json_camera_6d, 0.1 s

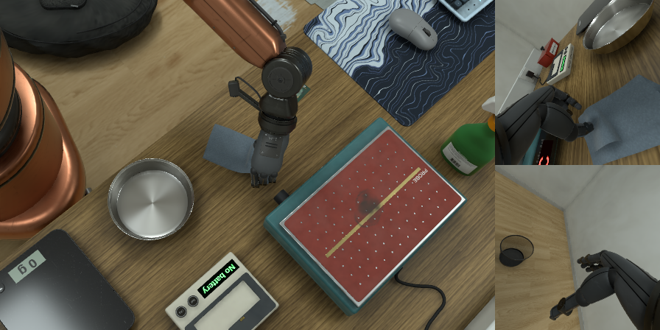R -664 216 711, -6 35 93, -4 93 -35, 81, tips 13 -10 103, 18 89 104, 3 90 105, -11 90 102. L 21 12 1070, -5 35 93, 19 -92 36, 18, tips 13 -18 104, 13 -61 105, 5 -36 61, -8 -34 55. Camera 1775, 6 -35 -93
{"right": {"position": [-0.664, 0.216, 0.711], "rotation": [0.997, 0.063, 0.045, -0.043, 0.934, -0.354], "gripper": 0.081, "thumb": [0.013, -0.010, 0.103], "index": [0.018, 0.089, 0.104], "middle": [0.003, 0.090, 0.105], "ring": [-0.011, 0.090, 0.102]}, "left": {"position": [0.021, 0.012, 1.070], "rotation": [-0.981, -0.194, 0.016, 0.187, -0.915, 0.358], "gripper": 0.018, "thumb": [0.013, -0.018, 0.104], "index": [0.013, -0.061, 0.105], "middle": [0.005, -0.036, 0.061], "ring": [-0.008, -0.034, 0.055]}}

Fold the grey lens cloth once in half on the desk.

{"right": {"position": [-0.664, 0.216, 0.711], "rotation": [0.997, 0.063, 0.045, -0.043, 0.934, -0.355], "gripper": 0.081, "thumb": [0.013, -0.010, 0.103], "index": [0.018, 0.089, 0.104], "middle": [0.003, 0.090, 0.105], "ring": [-0.011, 0.090, 0.102]}, "left": {"position": [0.021, 0.013, 1.070], "rotation": [-0.981, -0.192, 0.016, 0.185, -0.916, 0.356], "gripper": 0.019, "thumb": [0.013, -0.017, 0.104], "index": [0.013, -0.061, 0.105], "middle": [0.005, -0.036, 0.062], "ring": [-0.008, -0.034, 0.055]}}
